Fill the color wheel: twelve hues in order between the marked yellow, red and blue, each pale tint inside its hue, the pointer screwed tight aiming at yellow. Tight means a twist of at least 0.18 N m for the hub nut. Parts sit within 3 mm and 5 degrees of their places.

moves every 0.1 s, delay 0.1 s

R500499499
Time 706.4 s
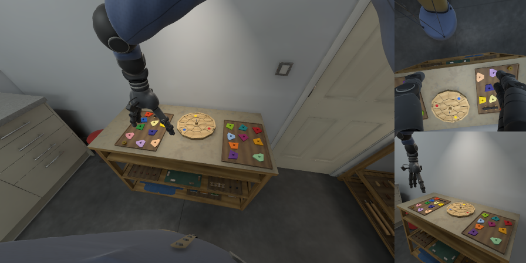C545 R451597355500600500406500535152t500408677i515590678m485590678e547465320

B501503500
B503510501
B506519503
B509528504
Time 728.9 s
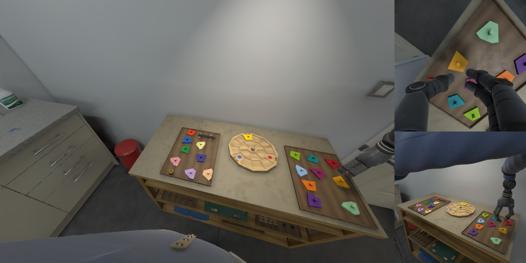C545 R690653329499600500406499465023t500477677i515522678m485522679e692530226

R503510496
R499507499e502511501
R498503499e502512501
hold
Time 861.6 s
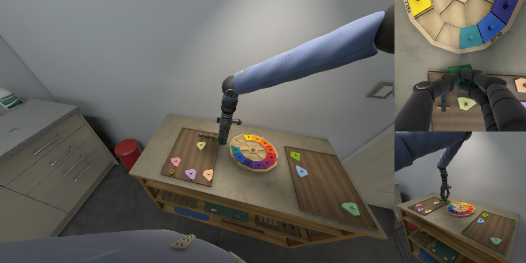C545 R541655389500600500478500403000t500488676i515510677m485508677e609506332

R519498502501483500500e518508494
R519498501500482500500e515505495
R518498501500482499500e510501495
R517499502500482499500e511505496
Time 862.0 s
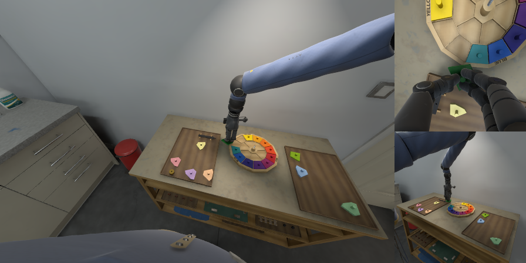C545 R549654391500600500505500400000t500488676i515510677m485508677e615506329

R517500503500482500500e516511496
R518500503500483500500e514508496
R517503502500483499500e513511497
R516503503500483499500e515514497
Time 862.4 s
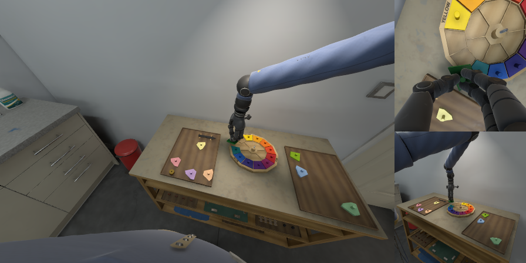C545 R559655392500600500534500406000t500488676i515510677m485508677e623509326

R515505502500485500500
R513506502500487500500
R507509500500492500500e508516500
R502511500500497499500e511525501
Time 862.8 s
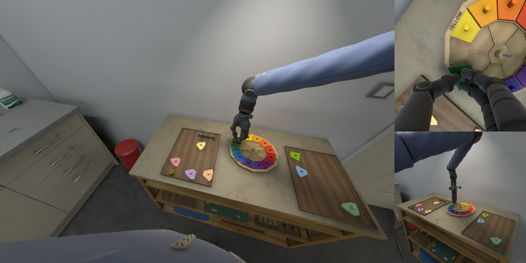C545 R564658393500600500551500414000t500488676i515510677m485508677e627514325

R500510500e507521502
R500505500e502510502
R498501499501500500500e501504501
hold
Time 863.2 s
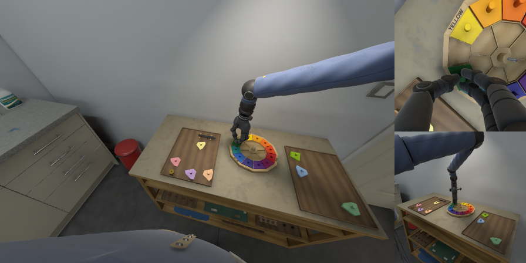C545 R565662393500600500552500415000t500488676i515510677m485508677e629518325

hold
hold
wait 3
R498498500
hold
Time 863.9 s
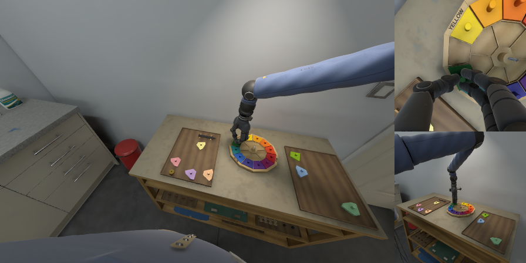C545 R565662393500600500552500415000t500488676i515510677m485508677e629518325

hold
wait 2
R499500500500499500500
R499501500
R498501499500499500500
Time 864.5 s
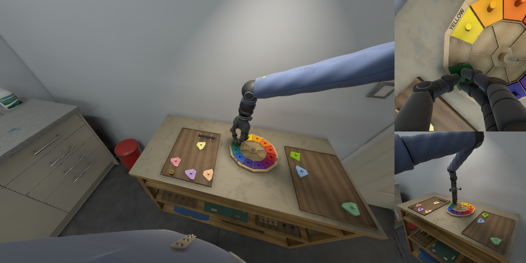C545 R565662393500600501552500415000t500488676i515510677m485508677e629518325

R498502499
R499503499
R499503499
R499502499
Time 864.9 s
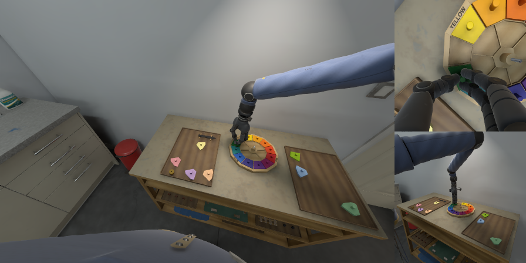C545 R564663393500600500553500415000t500488676i515510677m485508677e628519326

R499502499
R499502499
R499502499
hold
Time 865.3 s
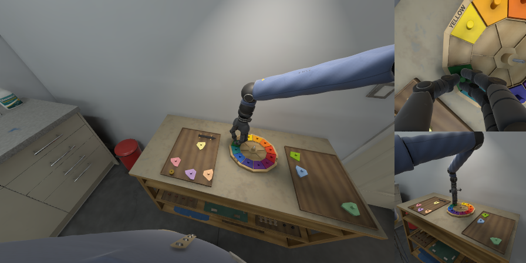C545 R564665393500600500553500415000t500488676i515510677m485508677e628520326

hold
Rm500498499
Rt500500499i500501500m500501500
Rt500495500i500505500m500507500
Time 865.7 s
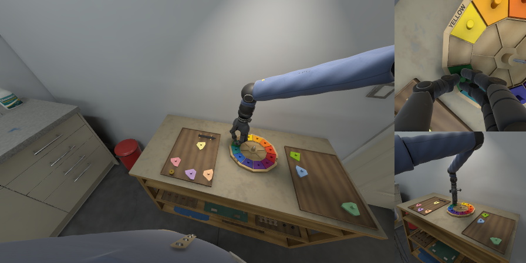C545 R565665393500600501553500415000t500489676i515511677m485508677e629521326

Rt500492501i500508501m500510501
Rt500491501i500508501m500510501
Rt500492501i500506501m500508501
Ri500502500m500507501
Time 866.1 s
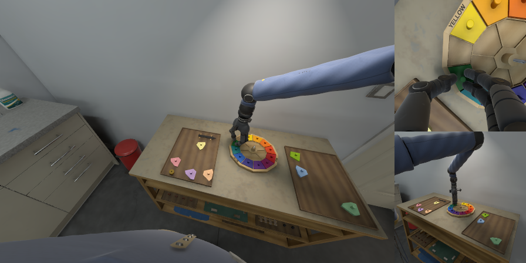C545 R565665393500600501553500415014t500481676i515518678m485517678e629521326

Rt500497501
hold
R499497499t500502500i500499500m500499500
R499494499t500506498i500496499m500496499
R499489500
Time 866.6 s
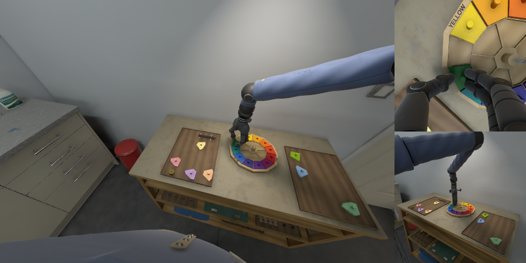C545 R565665393500600500553500415020t500477677i515519678m485520678e629520326

R499484500t500501500i500501500m500500501
R501479499500501500500t500498501m500502501
R504477498500504500500
R510480497500509500500
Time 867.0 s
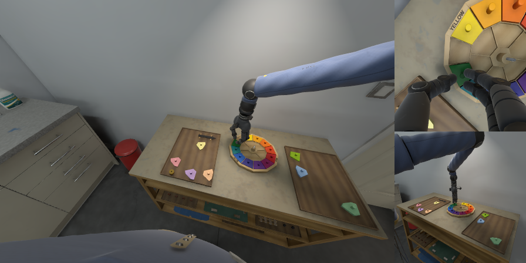C545 R565659393500600501553500415014t500481676i515518677m485518678e630517324

R516485495499512500500
R518489494499514500500
R518491494500516499500e513499490
R519493494500517499500e513500490
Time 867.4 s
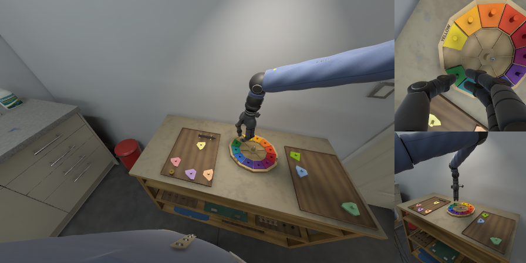C545 R572652391500600500535500406016t500480676i515519678m485519678e637514318

R520494494500517500500e515503489
R521497494500517500500
R522498493500517500500
R521499493499517500500
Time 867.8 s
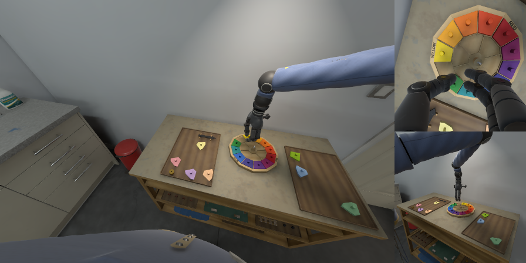C545 R581650389500600500513500401016t500480676i515519678m485519678e642514314

R522500493499517499500
R521499493500517499500
R521498493500517500500
R522498493500518500500e514505488
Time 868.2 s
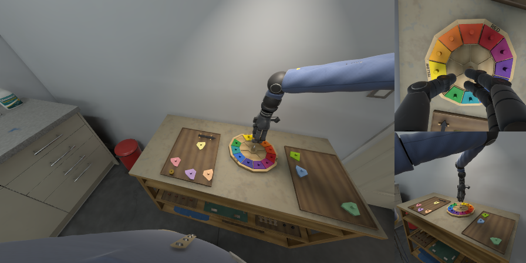C545 R590650386500600500486500401016t500480676i515519678m485519678e649517308

R522499494500518500500
R521499494500517499500
R521499494500517499500
R521498494500517500500
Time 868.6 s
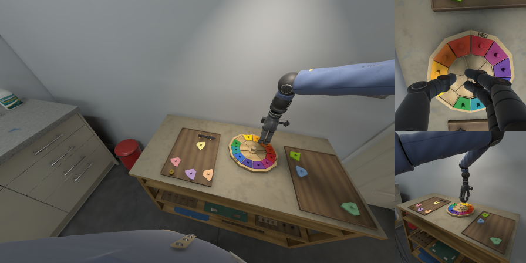C545 R601651384500600500458500409016t500480676i515519678m485519678e657519301

R521498493500517500500
R521499493500517500500
R521499493500517500500e510505489
R522499493499518499500
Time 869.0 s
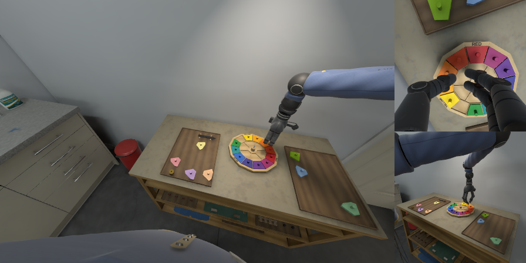C545 R610650381500600500438500421016t500480676i515519678m485519678e662521296

R522498494500518499500
R521498494500517500500
R522498493500517500500
R522499493500517500500
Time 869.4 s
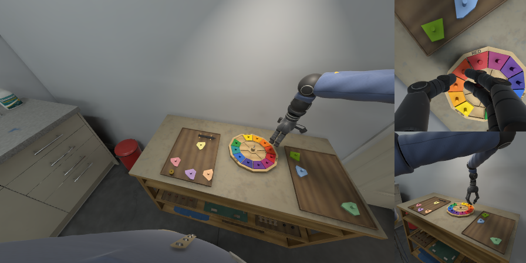C545 R620650379500600499419500441016t500480676i515519678m485519678e667523290

R522499493500517500500
R521498493500517499500e508504489
R521498494500518499500e507503490
R521498494500518499500
